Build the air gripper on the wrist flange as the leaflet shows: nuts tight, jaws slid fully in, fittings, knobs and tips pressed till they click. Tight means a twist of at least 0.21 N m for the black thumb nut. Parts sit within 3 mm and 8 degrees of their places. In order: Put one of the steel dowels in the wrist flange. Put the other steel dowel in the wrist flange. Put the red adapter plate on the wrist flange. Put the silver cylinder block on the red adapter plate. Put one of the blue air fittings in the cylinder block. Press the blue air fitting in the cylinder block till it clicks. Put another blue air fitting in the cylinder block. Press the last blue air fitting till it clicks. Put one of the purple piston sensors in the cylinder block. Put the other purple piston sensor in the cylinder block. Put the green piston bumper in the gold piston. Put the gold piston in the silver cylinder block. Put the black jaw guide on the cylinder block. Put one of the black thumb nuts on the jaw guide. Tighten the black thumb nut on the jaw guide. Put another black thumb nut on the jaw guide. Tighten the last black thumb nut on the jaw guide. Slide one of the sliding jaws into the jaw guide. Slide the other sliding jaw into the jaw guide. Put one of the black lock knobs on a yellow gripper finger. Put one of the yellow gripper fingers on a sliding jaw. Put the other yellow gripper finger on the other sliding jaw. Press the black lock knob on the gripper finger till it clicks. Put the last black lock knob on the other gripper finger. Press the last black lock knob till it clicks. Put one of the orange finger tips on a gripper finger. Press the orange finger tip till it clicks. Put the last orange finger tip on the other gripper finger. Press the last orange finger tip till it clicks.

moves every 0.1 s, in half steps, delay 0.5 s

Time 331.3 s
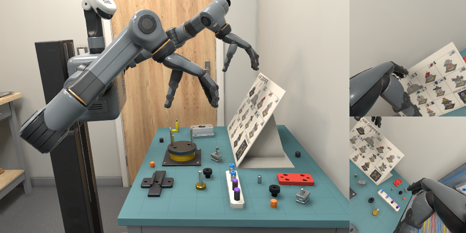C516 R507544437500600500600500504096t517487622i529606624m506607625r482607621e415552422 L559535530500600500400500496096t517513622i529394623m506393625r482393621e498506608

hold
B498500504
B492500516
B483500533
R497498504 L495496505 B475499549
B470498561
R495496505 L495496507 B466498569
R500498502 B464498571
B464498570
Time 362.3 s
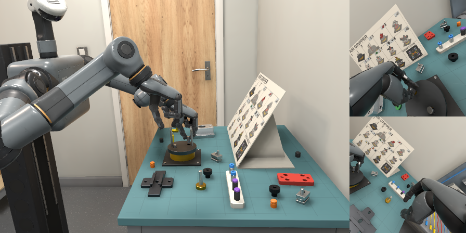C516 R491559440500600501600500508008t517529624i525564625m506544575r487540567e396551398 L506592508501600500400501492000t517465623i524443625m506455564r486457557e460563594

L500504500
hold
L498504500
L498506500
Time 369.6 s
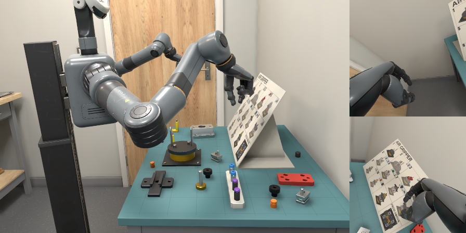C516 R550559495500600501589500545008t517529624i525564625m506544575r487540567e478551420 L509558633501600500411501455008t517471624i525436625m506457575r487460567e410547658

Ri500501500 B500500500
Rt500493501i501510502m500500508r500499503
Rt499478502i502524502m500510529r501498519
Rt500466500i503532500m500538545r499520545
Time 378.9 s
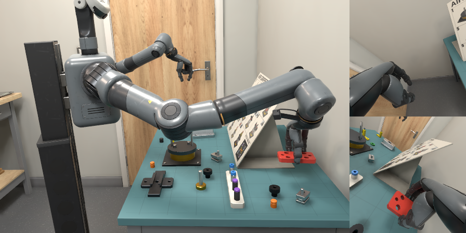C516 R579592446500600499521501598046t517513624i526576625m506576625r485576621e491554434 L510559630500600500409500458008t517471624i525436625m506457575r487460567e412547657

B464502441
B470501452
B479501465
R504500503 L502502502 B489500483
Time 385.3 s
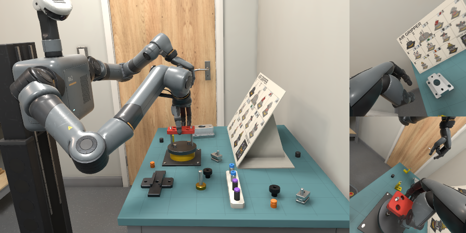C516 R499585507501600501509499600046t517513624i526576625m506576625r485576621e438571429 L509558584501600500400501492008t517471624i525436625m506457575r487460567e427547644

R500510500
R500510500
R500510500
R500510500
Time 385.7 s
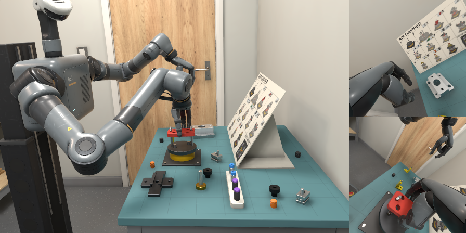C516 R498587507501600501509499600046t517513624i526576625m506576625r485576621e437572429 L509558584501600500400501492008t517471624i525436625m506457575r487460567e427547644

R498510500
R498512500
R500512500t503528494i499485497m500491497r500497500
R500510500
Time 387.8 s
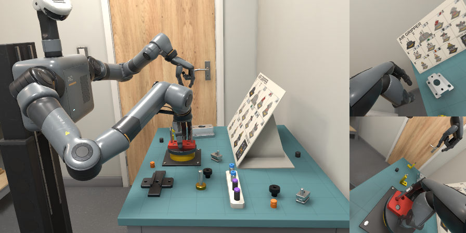C516 R498598507502600501509499600048t517511624i526576625m506576625r485576622e433576429 L509558584501600500400501492008t517471624i525436625m506457575r487460567e427547644

Rt500498500i500503500m500503500r500503500
Rt500495500i501508500m500506500r499507500
Rt500498500i501509500
Ri501509500m500504500
Rt500502500i501506500
hold
Rm500502500
hold
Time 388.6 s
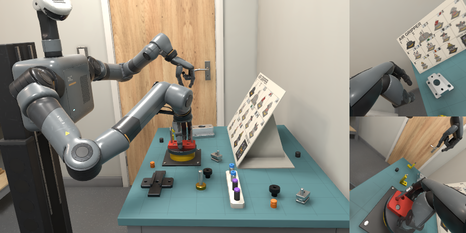C516 R498598507502600501509499600057t517507624i527581625m506582625r484582621e433576429 L509558584501600500400501492008t517471624i525436625m506457575r487460567e427547644

Ri500500501
Ri500499500
Lt500501500i500498501m500500501
Ri500498500m500499500 Lt500510501i501488502m500499511r500501505
Lt500524501i502474502m500490531r500499525
Ri500497500 Lt500535499i503468499m500461545r499473549
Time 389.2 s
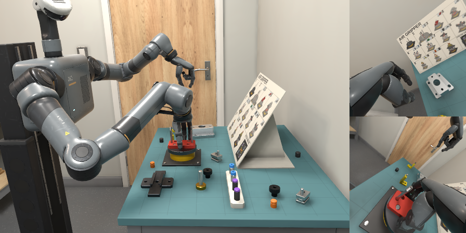C516 R498598507502600501509499600061t517509624i527587625m506585624r484585621e433576429 L509558584501600500400501492008t517471624i525436625m506457575r487460567e427547644

Lt500532497i503471496m500440536r496445548
Ri500497500 Lm500456517r495437526
Ri500497500 Lm500475501r497464506
Lm500489499r498483498
Ri500497500 Lr499493498
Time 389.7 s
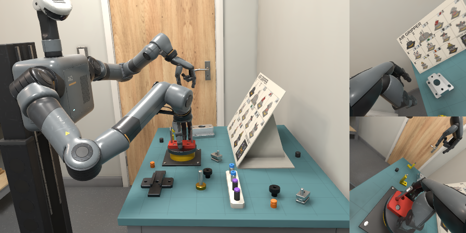C516 R498598507502600501509499600060t517509624i527587625m506584624r484585621e433576429 L509558584501600500400501492048t517493625i527411627m506445608r487458595e427547644

hold
Ri500497500
Lr500499500
hold
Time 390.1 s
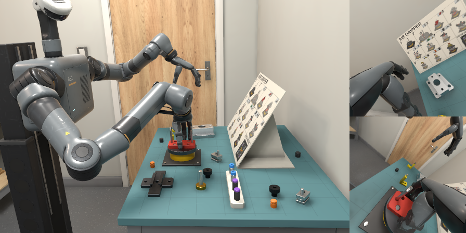C516 R498598507502600501509499600059t517509624i527585625m506584624r484585621e433576429 L509558584501600500400501492096t517513622i529394623m506397625r483399622e427547644

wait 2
R498484498 L505512493500510500500t500489502i499510502m500505500r501506500
R498464498500502500500 L511526484500522500500t500483502i499515502m500510500r501511500
R500442498500508500500i500501500 L514532480500530500500t500484501i499514501m500512500r501512500
R501428496498516500500 L514532482500534500500t500496500i499509500m500512500r501512500
R500410490498524500500i500502500 L514530482500536500500t500497500i500503500m500505500r500505500
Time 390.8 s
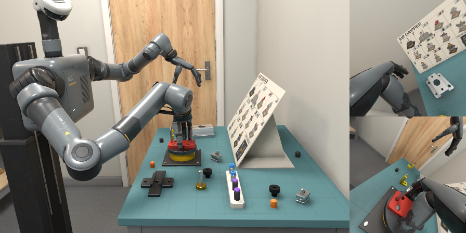C516 R498598507502600501509499600059t517509624i527584624m506584624r484585621e433576429 L509558584501600500400501492096t517513622i529394623m506393625r482393621e427547644

R498400481500530500500 L511528484500536500500i500502500m500505500r500505500
R498400471500534500500 L511526484500536500500t500496500i500499500m500499500
R498410461500536502500 L511526486498534500500t500492500i500503500m500501500
R496420448500536502500 L511524486498534500500t500499500i500499500
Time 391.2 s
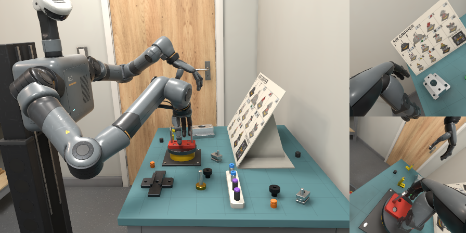C516 R498590506501600501513499599058t517509624i527583625m506584624r484585621e436573428 L511563581500600500400500509073t517496624i528410625m506404625r483405621e427550643

R496432438500536500500e491480476 L511522486500536500500t500495500i500503500m500504500
R496448430500536500500 L509520485500536498500t500504500i500499500m500503500
R495462424500536500500 L509520485500536498500t500503500
R495474415500538500500 L509524485500536500500
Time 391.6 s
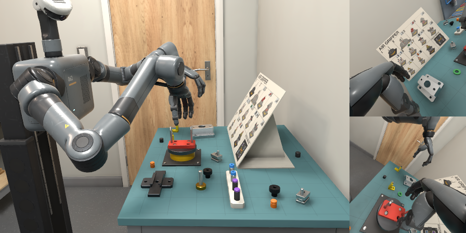C516 R498569502502600500535500594059t517509624i527584625m506584624r484585621e438566424 L514569578500600500406500535067t517494624i527412625m506409625r484411621e427553642

R497484412500538502500 L511522488500536500500
R496492409500536502500 L511522488500536500500
R494498407500536500500 L511522486500534500500
R495500401500536500500 L511522486500534500500
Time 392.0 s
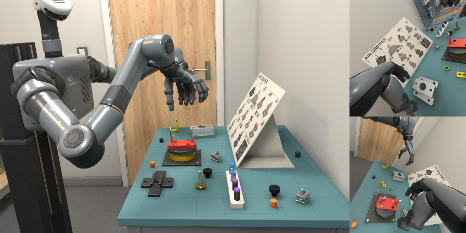C516 R498556488501600500559500581059t517509624i527584625m506584624r484585621e434562418 L516574575501600500419501558063t517492624i527413625m506412625r484411621e429555640

R496500397500534502500 L509522485500536500500
R495504403500530502500 L509524485500536500500
R495512415498524500500 L511526486500536500500
R498526440498518500500 L513528486500536500500
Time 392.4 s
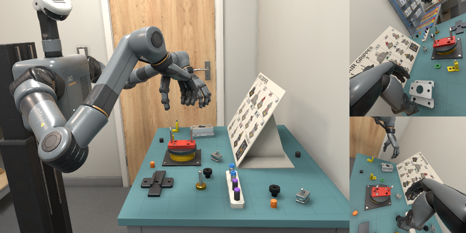C516 R497553469500600500579500562059t517509624i527584625m506584624r484585621e424562410 L518579572500600500438500578065t517494624i527412625m506412625r484411621e433557637

R501536465500512500500 L513528484500534500500
R501526486 L511534488500534500500
L505540493500534500500
R500500500 L503540496500524498500
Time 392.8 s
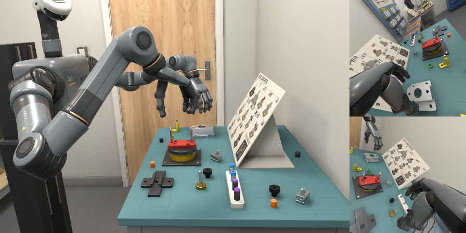C516 R496553447500600501591500541059t517509624i527584625m506584624r484585621e413563406 L520584568500600500460500592065t517494624i527412625m506412625r484411621e439559633

L500536498500514500500
L500522502
hold
hold
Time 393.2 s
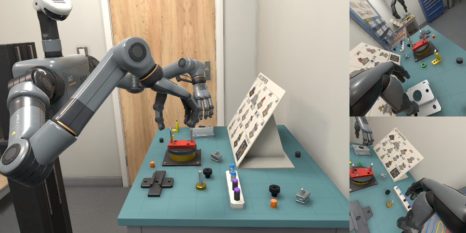C516 R496559441500600501594500534059t517509624i527584625m506584624r484585621e409566406 L523591566500600500486500599065t517494624i527412625m506412625r484411621e445561627

hold
hold
L498516502
L498532502
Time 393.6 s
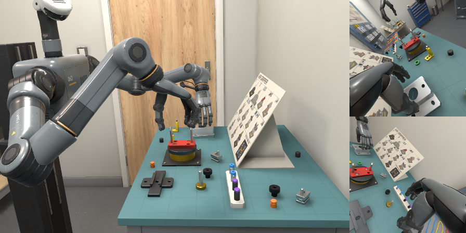C516 R496559441500600500594500534059t517509624i527584625m506584624r484585621e409566405 L523597565500600500495500600065t517494624i527412625m506412625r484411621e446563625

L498538502502500500500
L500530502
L500516500
L500506500
L500500500
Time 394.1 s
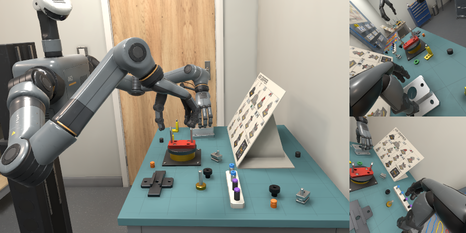C516 R496559441500600500594500534059t517509624i527584625m506584624r484585621e409566405 L523601566500600500495500600065t517494624i527412625m506412625r484411621e445564625

hold
Lt500499500i500501500m500503500r500503500
Lt500496500i500503500m500505500r500505500
Lm500505500r500505500
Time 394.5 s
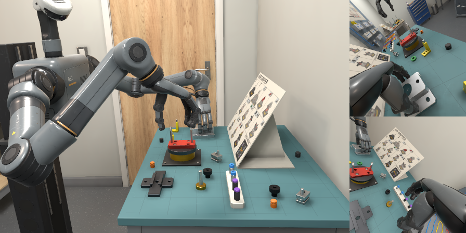C516 R496559441500600500594500534059t517509624i527584625m506584624r484585621e409566405 L523605566500600501495499600065t517494624i527412625m506412625r484411621e445565625

Li500503500m500505500r500505500
Lt500497500i500503500m500505500r500505500
Lt500497500i500504500m500505500r500505500
Lt500497500i500504500m500505500r500505500
Lt500496500i500504500m500501500r500505500
Lt500496500i500505500r500499500
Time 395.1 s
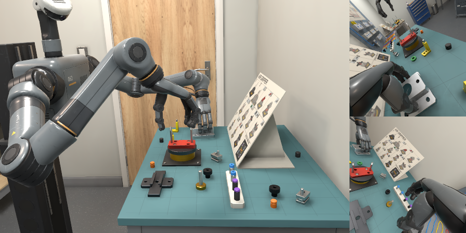C516 R496559441500600500594500534059t517509624i527584625m506584624r484585621e409566405 L523605566500600501495499600058t517491624i527415625m506418625r484417621e445565625

Lt500501500i500505500m500499500r500499500
Li500502500
Lt501488499i499507499m500505499r500502500
Lt502474495i499514497m500509498r500503500
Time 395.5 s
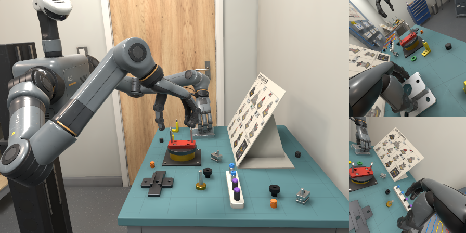C516 R496559440500600500594500534059t517509624i527584625m506584624r484585621e409566405 L523605566500600501495499600051t517488624i527420625m506421625r485422621e445565625

Lt503465491i498520495m500511497r500505499
Lr500505499
Lt503466491i498521495m500513497
hold
hold
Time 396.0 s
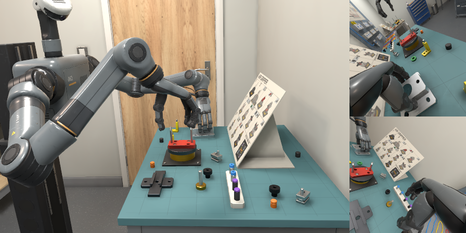C516 R496559441500600500594500534059t517509624i527584625m506584624r484585621e409566405 L523605566500600501495499600046t517485624i526422625m506422625r485422621e445565625

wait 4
L500498502
hold
hold
hold
L500484500
L498468498
L495448487498500498500
L489432473498502498500
L479428451500504500500
L469434429500504500500
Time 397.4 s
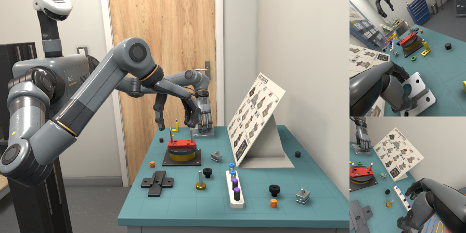C516 R496559441500600500594500534059t517509624i527584625m506584624r484585621e409566405 L523604566499600501495499600046t517485624i526423625m506422625r485422621e445565625

R498500500 L466442416500506500500
L465444411500506500500
L465446411498506500500e530488473
Re504504503 L463446411498506500500e530486471
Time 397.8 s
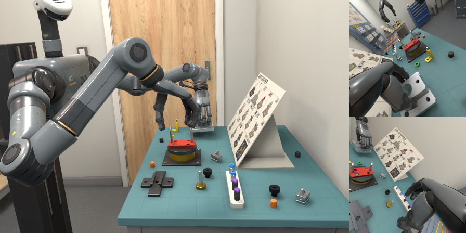C516 R496559441500600500594500534059t517509624i527584625m506584624r484585621e409566406 L521592561500600500496500600046t517485624i526423625m506423625r485422621e447562625

L463444411498508500500
L464446413500508500500
L465446411500506500500
L463446411498506500500
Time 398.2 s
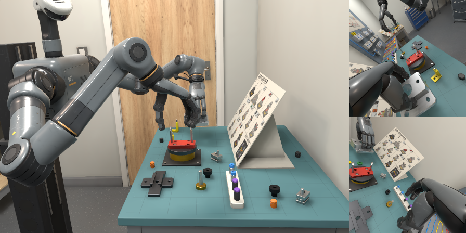C516 R496559441500600500594500534059t517509624i527584625m506584624r484585621e409566405 L513581542500600500501500600046t517485624i526423625m506423625r485422621e452560620

L464452415
L468466424498504500500
L475496442
L485524462
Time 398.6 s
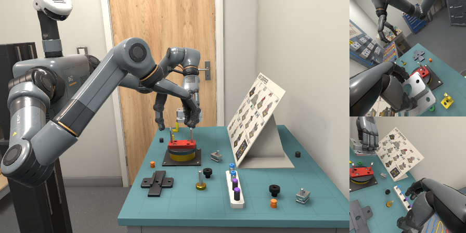C516 R496559441500600500594500534059t517509624i527584625m506584624r484585621e409566406 L506570523500600501506499600046t517485624i526423625m506423625r485422621e460557611

L493534482500502500500
L496528497
L498512502
hold
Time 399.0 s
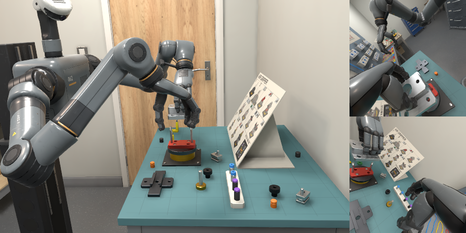C516 R496559440500600500594500534059t517509624i527584625m506584624r484585621e409566406 L499565507500600500509500600046t517485624i526423625m506423625r485422621e466555601

hold
L500496500
hold
L500496500500500498500
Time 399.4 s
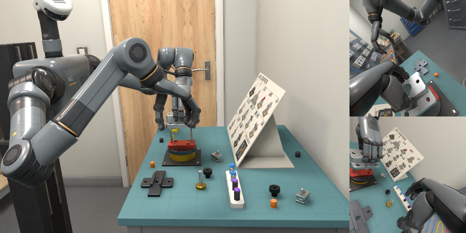C516 R496559441500600500594500534059t517509624i527584625m506584624r484585621e409566406 L498571505500600500510500600046t517485624i526423625m506423625r485422621e465558600

L498496500
L498500500502500498500
L498506502
L498508502
L500508500
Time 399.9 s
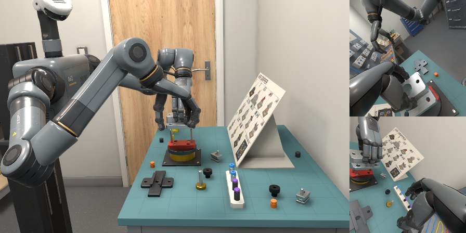C516 R496559441500600500594500534059t517509624i527584625m506584624r484585621e409566406 L499571505500600500510500600046t517485624i526423625m506423625r485422621e465558600

L500506500
L498506500
L498506500
L500506500
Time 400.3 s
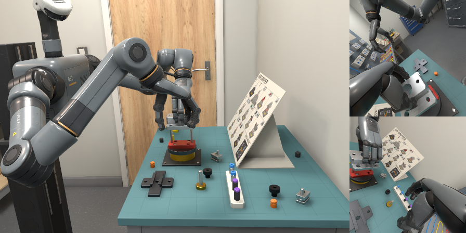C516 R496559441500600500594500534059t517509624i527584625m506584624r484585621e409566406 L499573505501600501510499600046t517485624i526423625m506423625r485422621e465558601

L500506500
L498506502
L500508502
L500508500
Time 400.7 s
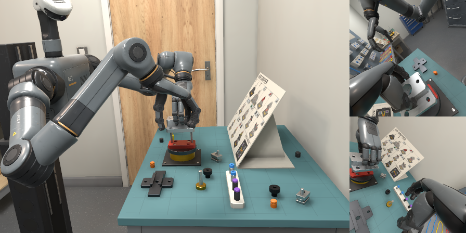C516 R496559441500600500594500534059t517509624i527584625m506584624r484585621e409566406 L499575505501600501510499600046t517485624i526423625m506423625r485422621e464559601

L500508500
L500506500
L500506500
L500506500
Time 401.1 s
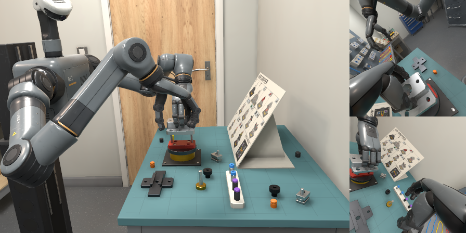C516 R496559441500600500594500534059t517509624i527584625m506584624r484585621e409566406 L499577505501600501510499600046t517485624i526423625m506423625r485422621e463560601

L500508500
L500508500
L500508500
L500506500
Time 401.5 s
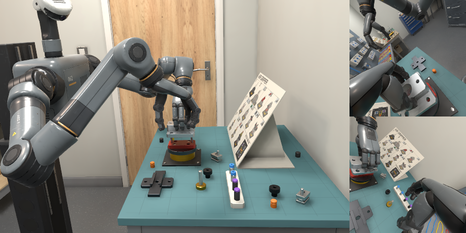C516 R496559441500600500594500534059t517509624i527584625m506584624r484585621e409566406 L499580504501600501510499600046t517485624i526423625m506423625r485422621e463561601

L500506500
L500508500
L500508500
L500508500
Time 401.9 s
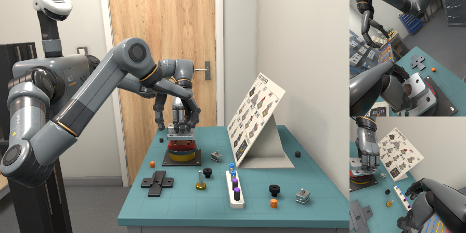C516 R496559441500600500594500534059t517509624i527584625m506584624r484585621e409566406 L499582504501600501510499600046t517485624i526423625m506423625r485422621e462562601

L500508500
L500508500
L500506500
L500506500
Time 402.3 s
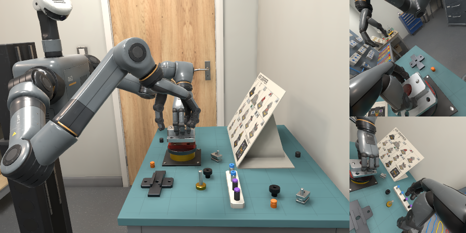C516 R496559441500600500594500534059t517509624i527584625m506584624r484585621e409566406 L499584504501600501510499600046t517485624i526423625m506423625r485422621e462563602

L500508500
L500508500
hold
hold
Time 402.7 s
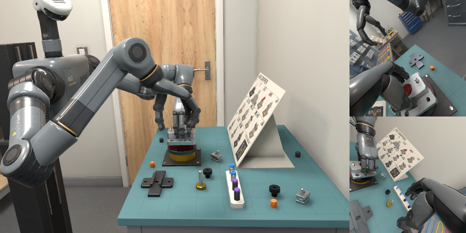C516 R496559441500600500594500534059t517509624i527584625m506584624r484585621e409566406 L499587504501600501510499600046t517485624i526423625m506423625r485422621e461564602

L500496500
hold
hold
hold
